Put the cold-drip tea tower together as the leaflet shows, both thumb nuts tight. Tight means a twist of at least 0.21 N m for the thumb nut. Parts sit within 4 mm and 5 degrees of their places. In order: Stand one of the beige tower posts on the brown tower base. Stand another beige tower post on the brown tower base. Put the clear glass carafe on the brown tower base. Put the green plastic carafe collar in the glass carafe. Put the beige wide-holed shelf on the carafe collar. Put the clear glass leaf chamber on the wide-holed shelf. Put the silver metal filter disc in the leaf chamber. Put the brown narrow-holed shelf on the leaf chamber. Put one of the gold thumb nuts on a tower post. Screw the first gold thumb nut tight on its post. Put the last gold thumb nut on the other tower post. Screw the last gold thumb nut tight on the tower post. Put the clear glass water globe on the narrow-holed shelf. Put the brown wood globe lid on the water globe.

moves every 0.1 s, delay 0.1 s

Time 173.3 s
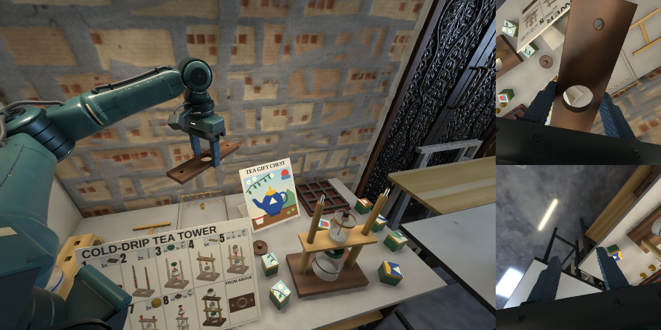C533 R616591270506599513411500546048e628538190 L472569360500600501419500559058e407535322 E527533

L542491491500513500500e530492514
L543493490500512499500e532493513
L543496489500510499500e534494512
L543499488500510500500e533496510
L542501487500510500500e533495508
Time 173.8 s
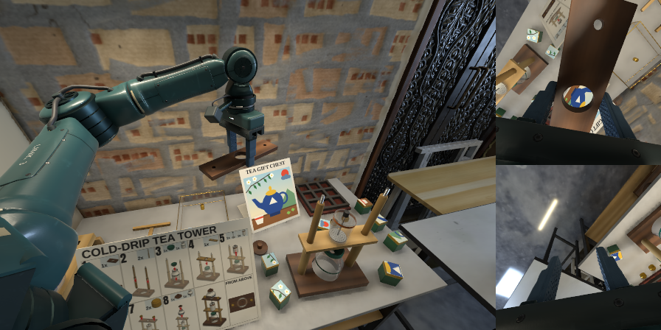C533 R616591270506599513411500546048e628539190 L496566355500600500434500575058e425530330 E527533

L542501488500510500500
L542499488500510500500
L543499488500510499500
L544499489500511499500
L544500489500511500500
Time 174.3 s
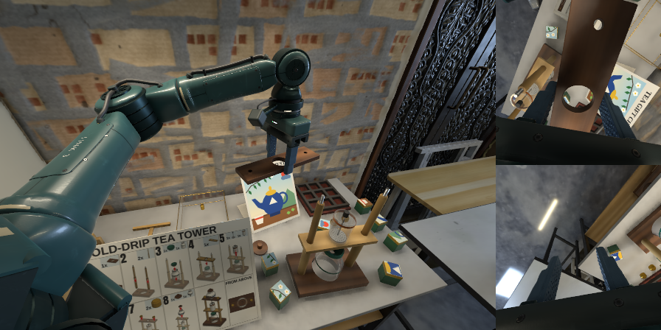C533 R616591270506599513411500546048e628538190 L519566349500600500450500587058e445528334 E527533

L543500489501510500500
L543500488501510499500e538494493
L543500487500510499500
L542499487500510500500
L540500488500510500500
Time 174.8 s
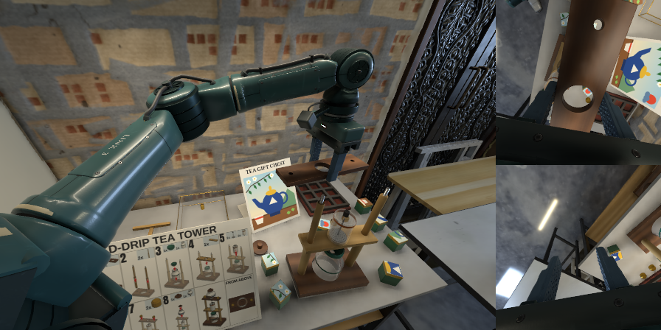C533 R616591270506599513411500546048e628538190 L544566342500600500468500595058e468526331 E527533

L535500490501508499500
L529500491501507499500
L522502493500506500500
L517505495500505500500
L511509497
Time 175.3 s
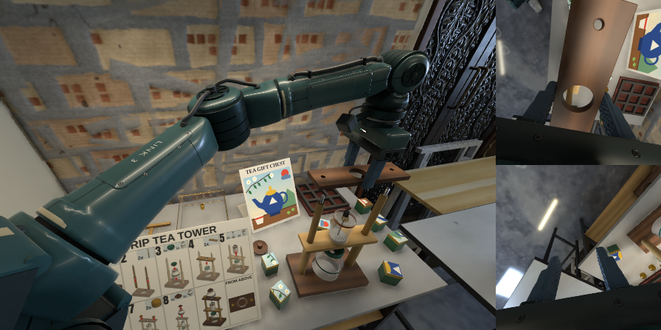C533 R616591270506599513411500546048e628538190 L560566337500600500482500598058e487526324 E527533

L505511498
L501512500
L500512501
L500510501
L500507500
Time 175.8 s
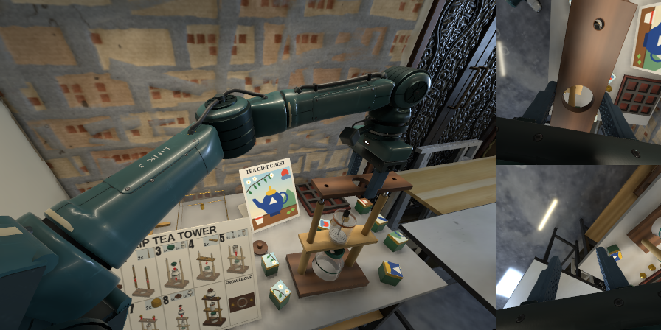C533 R616591270506599513411500546048e628538190 L562572337500600500484500599058e489530323 E527533

L500504499
hold
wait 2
L499501501
L499502501
L500502501
